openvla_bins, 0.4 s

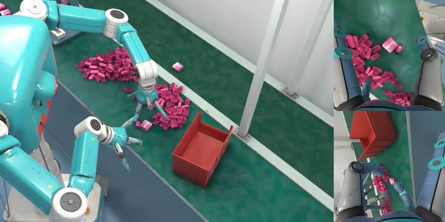R -115 117 1452, 64 26 72, -76 5 65, 30, tips 0 -22 111, 96 0 108, 0 22 111, -96 0 108. L -83 -9 1637, -4 64 77, -56 62 -55, 124, tips 0 69 124, 96 0 109, 0 -68 124, -93 0 111. Camera 1376, 3 -63 -77

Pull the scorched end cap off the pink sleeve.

128 128 128 128 128 128 61 128 128 128 128 128 128 128 128 128 128 128 128 128 128 128 128 128 128 188 128 122 128 128 128 128 128 138 128 128 128 128
